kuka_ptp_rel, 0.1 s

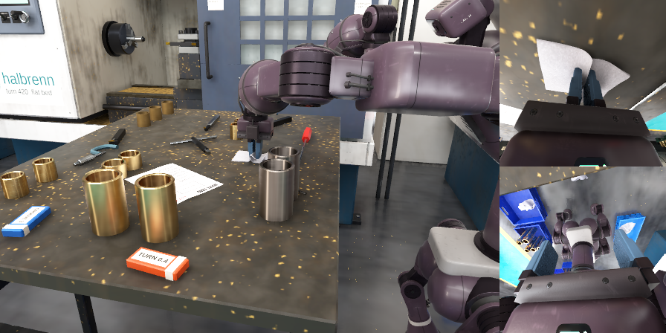R joints 110 47 -38 142 -69 115 -58, 452 -78 199, 0 0 -100, 0 -100 0, 94. L joints 126 45 -93 86 96 -74 -23, 760 21 15, 1 0 -100, -100 -1 -1, 8. Torso joints 82. Camera 548 981 373, 22 -90 -38, -97 -23 -1

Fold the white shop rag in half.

L: GRIP(6.5)
